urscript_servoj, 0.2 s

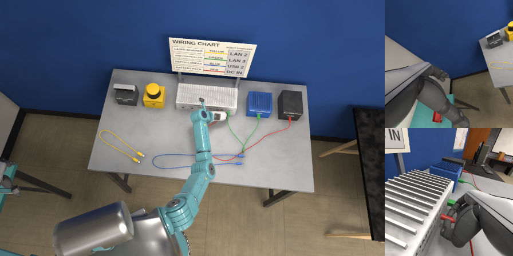R joints 38 38 -1 58 -12 -80 117, 504 -674 30, 42 -28 -86, -54 -84 0, 0, tips 18 35 106, 19 56 108, 7 45 62. L joints 125 48 -59 110 94 -115 61, 391 227 488, 0 0 -100, -100 0 0, 96, tips 15 12 123, 21 -106 124, 4 -106 125. Torso joints 340. Base. Camera -62 -236 1434, 36 -17 -92, -42 -91 1
servoj([0.6592, 0.6561, -0.0209, 1.0129, -0.2153, -1.3954, 2.0479]) # right
rq_move(255) # right
set_thumb([0.018, 0.035, 0.106]) # right
set_index([0.019, 0.056, 0.108]) # right
set_middle([0.007, 0.045, 0.062]) # right
servoj([2.1818, 0.8387, -1.0363, 1.9140, 1.6339, -2.0090, 1.0643]) # left
rq_move(0) # left
set_thumb([0.015, 0.012, 0.123]) # left
set_index([0.021, -0.106, 0.124]) # left
set_middle([0.004, -0.106, 0.125]) # left
set_torso([0.340])
set_base([0.000, 0.000, 0.0000])

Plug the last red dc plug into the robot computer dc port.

servoj([0.6616, 0.6539, -0.0221, 1.0088, -0.2170, -1.3924, 2.0488]) # right
set_thumb([0.018, 0.034, 0.106]) # right
set_index([0.019, 0.057, 0.108]) # right
servoj([2.1812, 0.8382, -1.0369, 1.9131, 1.6330, -2.0085, 1.0637]) # left
